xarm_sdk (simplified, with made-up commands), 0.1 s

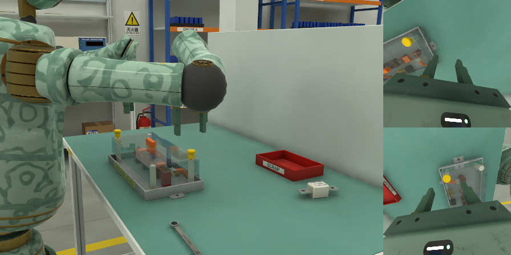R 461 -157 168, 0 0 -100, -100 1 0, 64. L 421 238 163, 0 0 -100, 56 83 0, 42. Base. Camera 23 -1006 392, 45 86 -22, 89 -46 0
right.set_servo_cartesian([460.9, -157.5, 168.2, -179.8, 0.0, -90.4])
right.set_gripper_position(498)
left.set_servo_cartesian([421.4, 238.2, 163.3, 179.8, 0.1, 146.0])
left.set_gripper_position(328)
base.move(0.0, 0.0, 0.0)

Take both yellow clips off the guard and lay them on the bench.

right.set_servo_cartesian([460.2, -160.3, 155.9, -179.8, 0.0, -90.4])
right.set_gripper_position(363)
left.set_servo_cartesian([391.2, 200.8, 163.7, 179.9, 0.1, 122.0])
